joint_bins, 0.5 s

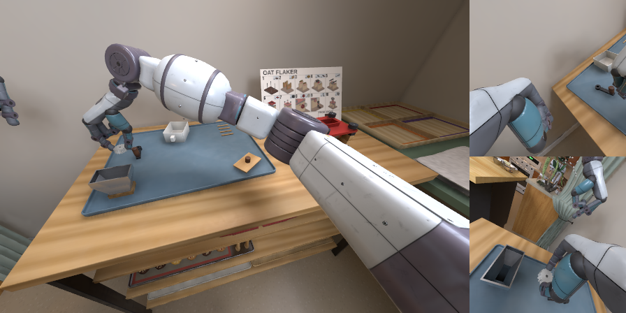R joints 119 1 -68 76 90 -73 -19, 719 318 113, 0 1 -100, -2 100 1, 15, tips 21 33 153, 23 82 154, 9 55 79. L joints 142 81 -85 99 84 -75 18, 721 559 213, 0 0 -100, -100 0 0, 0, tips 30 -54 100, 26 -59 153, 8 -54 93. Torso joints 279. Camera 264 -9 400, 78 -8 -62, -11 -99 0

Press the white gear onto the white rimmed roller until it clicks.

134 144 130 140 125 124 155 1 128 128 128 128 128 128 128 128 128 128 128 128 128 128 128 128 0 128 128 128 128 128 128 128 128 128 129
